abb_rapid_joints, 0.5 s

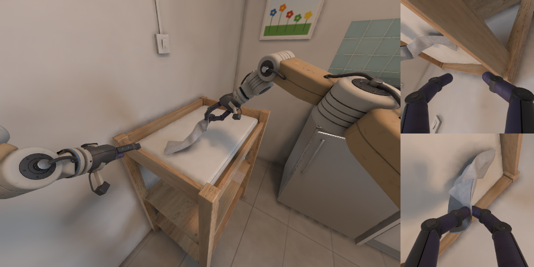R joints 109 18 -92 39 -64 33 34, 626 -146 1037, 35 62 -70, -14 78 61, 0, tips 0 -3 144, 0 10 149. L joints 99 40 -74 133 -81 -37 96, 488 159 1014, 79 -30 -54, 6 91 -42, 46, tips 0 32 146, 0 -31 146. Torso joints 415. Head -10 33. Camera 119 -15 1304, 82 -15 -55, -17 -98 0
T_ROB_R: MoveAbsJ [108.9,18.5,-91.5,39.4,-63.7,32.8,33.6], vmax, fine, tool0;
T_ROB_R: g_MoveTo 0.0;
T_ROB_R: Set_thumb [0.0,-2.6,143.8];
T_ROB_R: Set_index [0.0,9.8,148.8];
T_ROB_L: MoveAbsJ [98.5,40.5,-74.1,132.6,-80.6,-37.5,95.7], vmax, fine, tool0;
T_ROB_L: g_MoveTo 45.9;
T_ROB_L: Set_thumb [0.0,31.8,146.3];
T_ROB_L: Set_index [0.0,-30.6,146.5];
Set_torso [415.2];
Set_head [-10.1,33.1];

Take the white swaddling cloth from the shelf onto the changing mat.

T_ROB_R: MoveAbsJ [106.2,17.6,-101.4,34.3,-61.3,35.4,26.8], vmax, fine, tool0;
T_ROB_R: Set_thumb [0.0,23.0,126.6];
T_ROB_R: Set_index [0.0,-36.6,113.7];
T_ROB_L: g_MoveTo 46.1;
T_ROB_L: Set_index [0.0,-31.0,147.0];
